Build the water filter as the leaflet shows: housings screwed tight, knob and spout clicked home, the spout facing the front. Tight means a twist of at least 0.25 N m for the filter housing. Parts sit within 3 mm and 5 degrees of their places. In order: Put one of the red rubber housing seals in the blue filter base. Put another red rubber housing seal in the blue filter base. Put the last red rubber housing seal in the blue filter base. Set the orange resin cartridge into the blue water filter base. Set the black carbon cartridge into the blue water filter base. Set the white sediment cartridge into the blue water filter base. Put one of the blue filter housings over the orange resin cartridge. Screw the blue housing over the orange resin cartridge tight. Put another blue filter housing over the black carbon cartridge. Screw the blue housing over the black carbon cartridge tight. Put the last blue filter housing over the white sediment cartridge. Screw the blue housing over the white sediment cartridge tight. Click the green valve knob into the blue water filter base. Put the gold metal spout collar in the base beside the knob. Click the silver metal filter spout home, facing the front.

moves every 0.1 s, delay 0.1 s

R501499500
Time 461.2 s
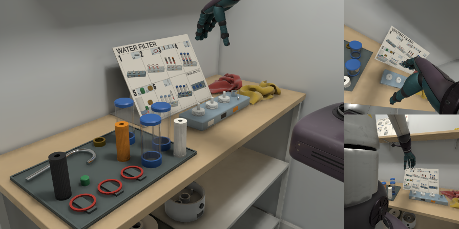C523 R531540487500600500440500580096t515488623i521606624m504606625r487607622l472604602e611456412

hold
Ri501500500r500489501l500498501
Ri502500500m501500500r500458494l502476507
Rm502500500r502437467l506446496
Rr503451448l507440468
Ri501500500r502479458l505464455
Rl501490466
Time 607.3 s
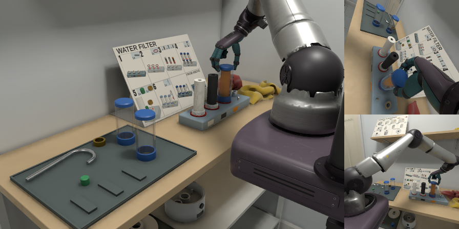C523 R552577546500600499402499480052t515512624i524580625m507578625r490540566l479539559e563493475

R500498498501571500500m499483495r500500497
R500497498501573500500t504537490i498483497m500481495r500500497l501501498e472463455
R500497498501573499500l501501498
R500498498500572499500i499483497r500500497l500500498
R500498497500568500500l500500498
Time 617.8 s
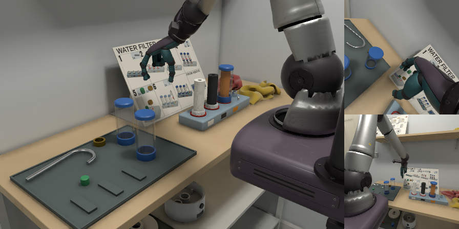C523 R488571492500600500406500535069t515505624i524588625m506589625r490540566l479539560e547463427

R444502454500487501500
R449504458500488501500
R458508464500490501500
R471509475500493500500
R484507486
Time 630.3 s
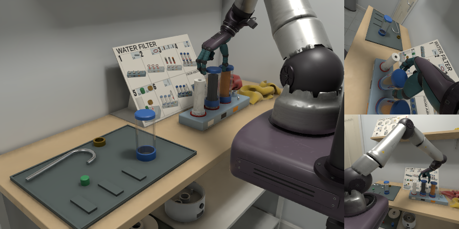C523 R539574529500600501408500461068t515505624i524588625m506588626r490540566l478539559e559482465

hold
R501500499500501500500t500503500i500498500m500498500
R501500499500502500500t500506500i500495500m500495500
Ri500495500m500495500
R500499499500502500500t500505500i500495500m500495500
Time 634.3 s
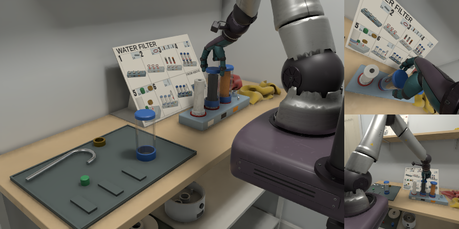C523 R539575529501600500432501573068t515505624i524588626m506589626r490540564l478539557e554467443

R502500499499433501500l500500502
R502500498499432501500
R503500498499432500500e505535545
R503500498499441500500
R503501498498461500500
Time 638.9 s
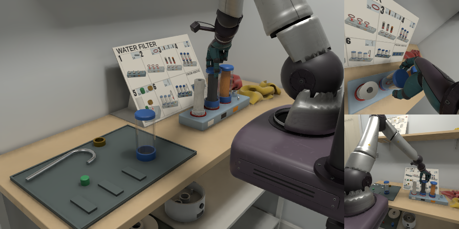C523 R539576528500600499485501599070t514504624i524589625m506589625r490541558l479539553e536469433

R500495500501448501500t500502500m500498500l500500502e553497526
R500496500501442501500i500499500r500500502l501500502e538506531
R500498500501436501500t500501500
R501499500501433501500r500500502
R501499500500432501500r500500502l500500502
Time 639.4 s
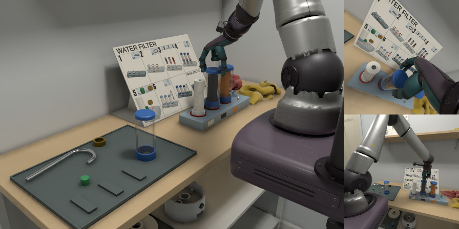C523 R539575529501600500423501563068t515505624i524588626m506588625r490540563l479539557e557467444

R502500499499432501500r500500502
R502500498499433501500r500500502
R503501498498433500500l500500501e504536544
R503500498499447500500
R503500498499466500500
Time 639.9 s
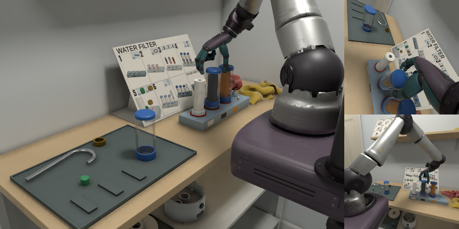C523 R538575529500600502402501479067t515506624i524588626m506588625r490540566l479539559e562477460

hold
hold
hold
hold
R500500499499501500500t500503500i500498500m500498500
Rt500505500i500495500m500495500
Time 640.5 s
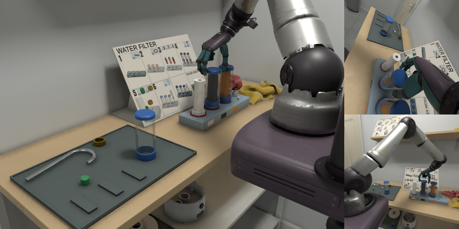C523 R539575529500600501409500459067t515506624i524588626m506588625r490540566l478539560e562482466

R500500499500502500500t500505500
R500500498500502500500t500505500i500495500m500495500
R500500498500502500500t500505500i500495500m500495500
R500499498500502500500t500504500i500495500m500495500
R500499499500502500500t500499500i500500499m500495500
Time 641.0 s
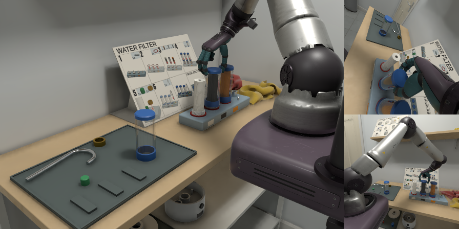C523 R539575529500600500408500461055t515512624i524581626m506581625r490540566l478539560e562482466

R501499499500506500500t501512499i499495499m500495499r500500499l500500499
R501499499500521500500t502527496i499488499m500489497r500500497l501500497
R501499499501540500500t504538491i499482498m500484495
R500499498501555500500t504535491r500500497l501501497e496471465
R500498498501562500500t504537490i498480497m500481495r500500497l501501497
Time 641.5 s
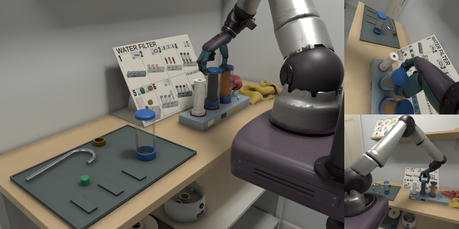C523 R539575529500600500402500478050t514514624i524579625m506579625r490540563l479539557e562479463

R500498498500565500500
R500498498500566501500m499482495r500500497l500500498
R500499498501567501500
R500499498501566500500i498482496r499501497l500500498
R500499498501561500500
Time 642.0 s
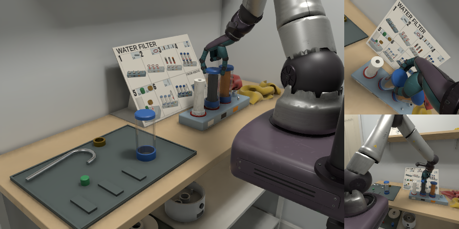C523 R539575529500600499419501559049t514514625i524578626m506577625r491540559l479540554e559469447

R499499498501555500500e458496469
R499499498501550500500t505538489m500483495r500501498l500501499
R499500499501547500500
R499500499501546500500
R498499500501541499500t506537490r500502499l500501499
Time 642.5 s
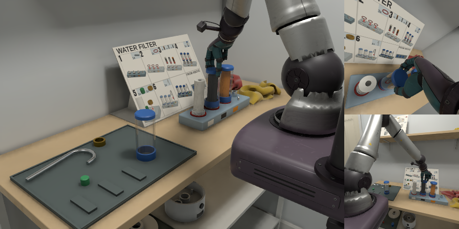C523 R539576529500600499481501598049t514514624i525578625m505578625r490542556l478541551e543467435

R498498500502528499500
hold
hold
hold
hold
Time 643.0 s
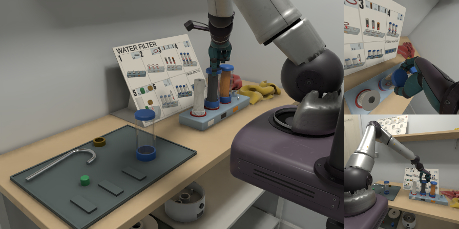C523 R539576529500600500517500599049t513514624i525578625m505578625r490543556l478542550e521477428

hold
Rt504523495i498489498m500489497
R499498500500497500500t501504500i500498500m500498500
R499499500500486500500t500498500i500502500m500502500
R499500500500473500500t500497500i500504500m500504500e559470518
R499499500500463500500t501493500i500507500m500507500r500499501l500499501
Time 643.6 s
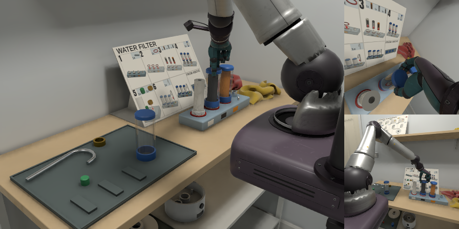C523 R539575529500600500515500599053t513512624i524580625m505579626r490543556l478542550e522476429

R501498500500458500500t501491500i500510500m501510500r500499502l501497503
R501496500501455500500t501495500i500505500m501506500r500498506l500499504e572482523
R500495500501453500500t501499500m501502500r500499504l500499503
R499496500501447501500t501501500r500499507l501500505
R499497501501441501500r500499505
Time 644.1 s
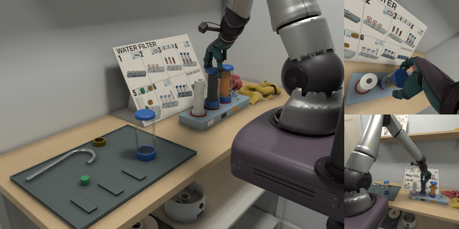C523 R539576529501600499463501593069t514504624i524589625m506589626r490541560l478540554e550466438

R501498500501436501500t500501500r500499503l501500504
R501499500500433501500t500501500r500500502l500500502
R502499499500432501500
R502500499499432501500
R503500498499432501500e506534545
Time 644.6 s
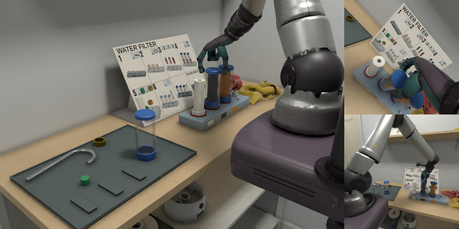C523 R538575529501600501407501536068t515506624i524588625m506588626r490540566l479539559e560471452

R503500498499436500500
R502500498499452500500
hold
hold
R501500498499496500500
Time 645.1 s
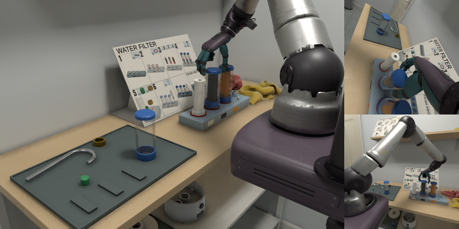C523 R539575529500600501407500463068t515506624i524588625m506588626r490541566l479539559e562482465

hold
hold
Rt500505500i499495500m500495500
R500499499500501500500
R500499499500502500500t500505500i500495500m500495500
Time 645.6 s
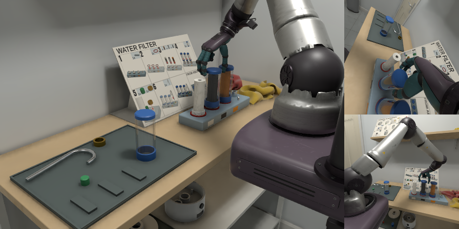C523 R539575529500600500409500459065t515507624i524587625m506587626r490541566l479539559e562483466

R500499499500503500500t500504500i500495500m500494500
Rt500504500i500495500
R501499498500502500500t500504500i500495500m500494499
R501499499500502500500t500501500i500499500m500499499
R501499499500505500500t501514498i499494499m500493498r500500498l500500499
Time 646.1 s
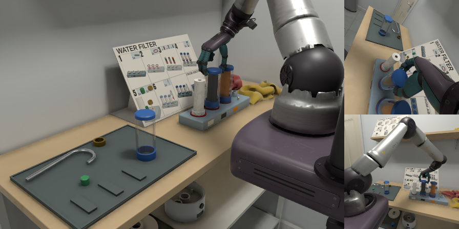C523 R539575529500600500408500462053t515512624i524580625m506579626r490541566l479539559e562482466

R501499499501521500500t502528495i499487498m500487497r500500497l500500497
R501499499501540500500t504536491i498482497m500482495l501500497
R500499498501555500500r500500497
R500499498500563501500t504536490i498480496m499481494r500500497l501501498
R500499498500565501500m499481495l500500498e489471457
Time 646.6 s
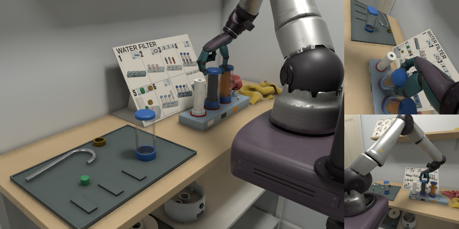C523 R539576529501600500400501493049t515514624i524579625m507578625r490540563l479539557e562477460

R500498498500566501500i498481497r500500497l500500498
R500498498501566500500t504537490l500500498
R500498498501565500500i498482497m500483495r500500497l500501498
R500498498501560500500
R500499498501555500500
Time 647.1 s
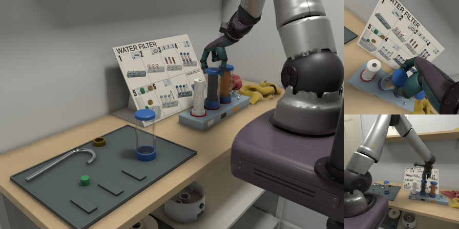C523 R539576529501600499431501572049t514514624i523578625m506577625r491540559l479540553e557467444

R499500498501550500500r499501499l500501498
R499500499501547500500e426516473
R499500499501545500500
R499499499502540499500t506537490r500501499
R498498499502528499500
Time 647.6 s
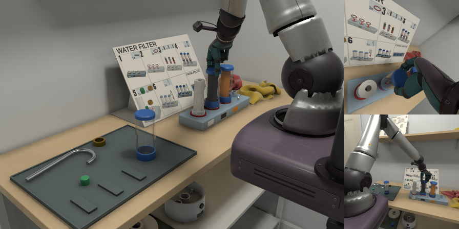C523 R539576529499600499493501600049t514514624i524578625m506577625r490541557l478541551e537469434

R498498500501516499500
Rr500502499
hold
hold
hold
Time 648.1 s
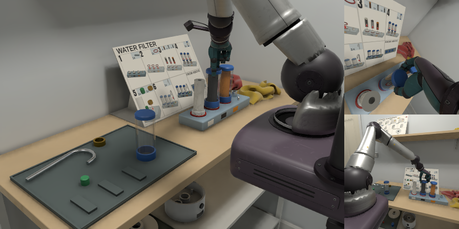C523 R539576529500600500518500598049t514514624i523578625m506577625r490543556l478541551e520478428

Rt504525495i499488498m500488497
R499499500501496500500t501506500i500497500m500497500
R499500500500485500500t500499500i500502500m500501500
R499500499500473500500t500497500i500504500m500503500
R499500499500463499500t501494500i500506500m500506500r500499501l500500501e579465523
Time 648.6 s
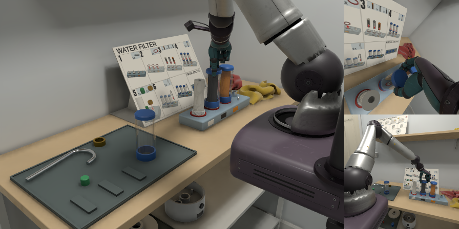C523 R539576529500600500512500599053t514512624i524580626m506579626r490543556l478541551e522476429

R500498500501458500500t501491500i500510500m500511500r500498504l500499503e581472524
R500496500501455500500t501494500i500505500m500510499r500499503l501497504
R500495500501453500500t501499500m500504499r500498506l501498505
R500496500501447501500m500499500r500499504
R500497500501441501500r500500504
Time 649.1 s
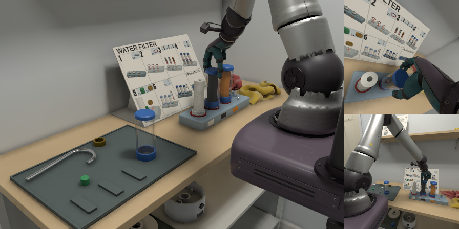C523 R539576529501600499457501590069t515505624i524588626m506590625r490541561l479539556e550466438

R501498500500436501500r500500502l500500502
R501499500500433501500r500500502e519522542
R502499499500432501500r500500502l500500502
R502500499499432501500r500500502
R502500498499432500500r500499501
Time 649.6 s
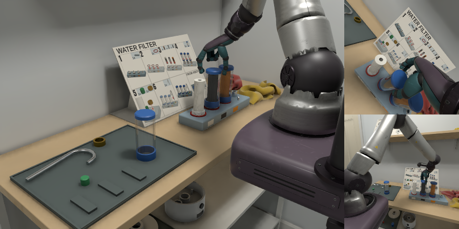C523 R538575529501600501404500527068t515505624i524588626m506588626r490541565l479539559e561471452

R502501498498436500500
R503501498498453500500
R503501498498472500500
hold
hold
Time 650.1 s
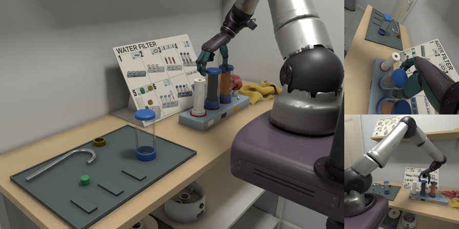C523 R539575529500600500408500461068t515505624i524588626m506588626r490540566l479539559e563482465

hold
hold
R500500499500501500500t500505500i500496500m500495500
hold
R500499499500502500500i500496500m500495500
R500499498500502500500t500504500i500495500m500495500
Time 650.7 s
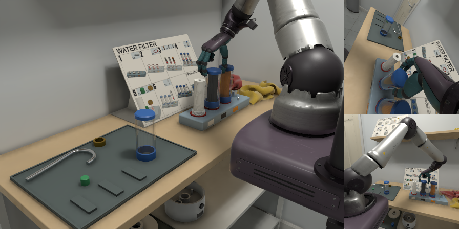C523 R539576529500600500408500460061t515509625i524585626m506584626r490540566l479539559e563483466

R500499498500503500500t500504500m500495500
Rt500504500i500495500m500494500
R501499499501502500500t500501500i500499500m500499500
R501499499501505500500t501514498i500494499m500494498r500500499l500500499
R501499499501521500500t502528495i499488498m500488496r500500497l501500497e497488488
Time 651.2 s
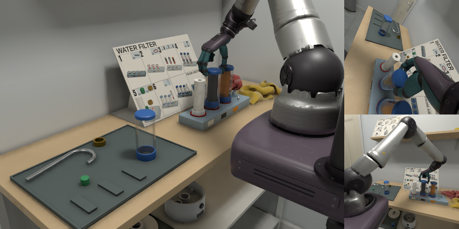C523 R539576529500600500407500462053t515512625i524580626m506579626r490540566l479539559e563482466

R500499499500540500500t503536491i498482497m500483494
R500498499500555500500m500483495r500500497l501501497
R500498499500563500500t503536490i498481497m500481495r500500497
R500498499501565500500r500500497l500500498
R500498499501566501500r500500497l500500498
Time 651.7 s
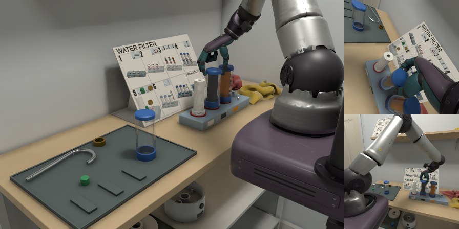C523 R539576529501600500401501510049t515514624i524578625m506577625r490540562l479540555e562475457

R500498498501566500500e482477457
R500498498501565500500t504538490r500501497l500501498
R500498498501560500500
R500499498501555500500
R500499499501550500500r499501499l500501499
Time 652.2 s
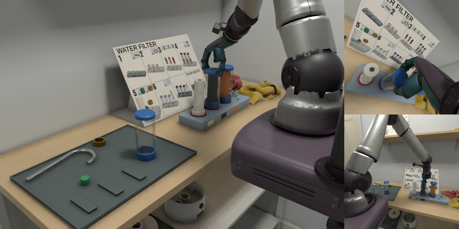C523 R539576529501600499444501583049t514514624i524578625m506577625r491541558l479540552e555466442

R500499499501547500500e425516472
R499500499501545500500
R499499499501540499500r500501499
R498498500501528499500
hold
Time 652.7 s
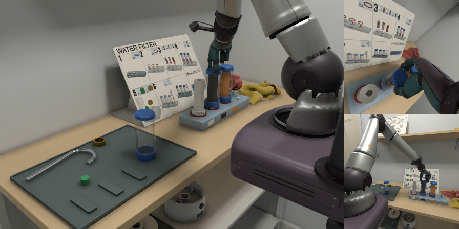C523 R539576529499600499504501600048t514514624i524578625m506577625r490542557l478541551e530472432

R499498500t506537490r500501499
hold
hold
hold
Rt504525495i498488498m500488497
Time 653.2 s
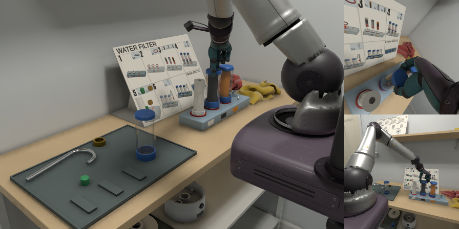C523 R539576529500600500518500598049t515514625i524578625m506577625r490543556l478541551e520478428

R499498500500496499500t501506500i500497500m500497500
R499499500500485499500t500499500i500502500m500501500
R499500499500472500500t500497500i500503500m500503500
R499499499500462500500t500494500i500506500m500506500r500499501l500500501e579465524
R501498500500456500500t500491499i500510500m501511499r500499504l500500503
R501496500501454500500t501494500i500506500m501509499r500499503l500499503e567484523
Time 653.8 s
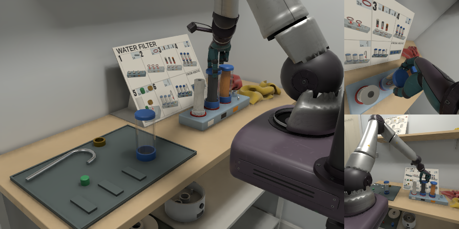C523 R539577528500600499496501600057t514510625i524582626m506582626r490542556l478541551e534470433

R500496501501451500500t501498500m500503500r500499506l501498505e555494525
R500496500501445501500t500501500m500499500l500499503
R500497501501439501500r500500504l500500503
R501498500501434501500t500501500r500500502l500500502
R501499500500433501500r500500502
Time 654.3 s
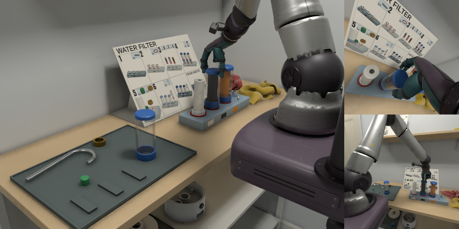C523 R539576529501600500435501576068t515505624i524588626m506588625r490541563l478540557e555467443

R501500499500432501500
R502500498499432501500r500500502l501500501
R502501498499432501500r500499501
R503500498498438500500
R503501498498456500500l500499501
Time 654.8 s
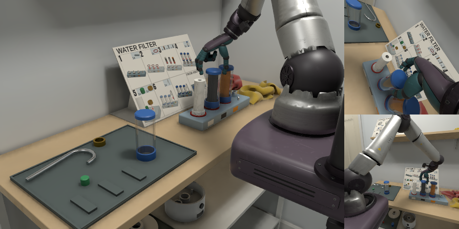C523 R538575529500600502400500497068t515506624i524588626m506588625r490540566l479540559e562476459

hold
hold
R502499498500497500500
hold
hold
